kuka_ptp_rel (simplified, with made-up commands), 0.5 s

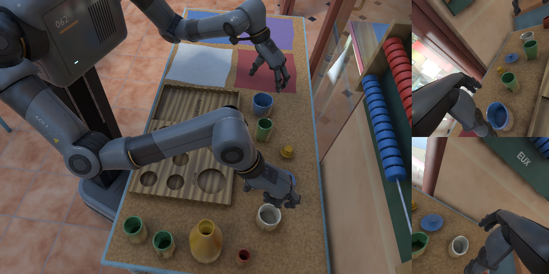R joints 43 13 -22 81 17 -79 21, 704 -95 183, 0 -1 -100, 98 20 -1, 86, tips 17 -5 123, 28 98 125, 6 98 125, -13 40 67. L joints 6 27 -1 121 26 -87 9, 539 299 160, -2 0 -100, -99 14 2, 96, tips 17 9 123, 29 -103 124, 6 -103 125, -13 -40 67. Torso joints 699. Base. Camera 719 -433 836, -29 51 -81, 87 49 0

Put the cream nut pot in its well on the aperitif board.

R: PTP_REL {A1 0.55, A2 0.34, A3 -6.10, A4 -11.61, A5 2.25, A6 12.77, A7 0.74}
R: GRIP(86.0)
L: PTP_REL {A1 -2.99, A2 -1.29, A3 -1.91, A4 -4.40, A5 -2.13, A6 7.22, A7 -1.82}
L: GRIP(95.6)
SET_torso({t1 1.6})
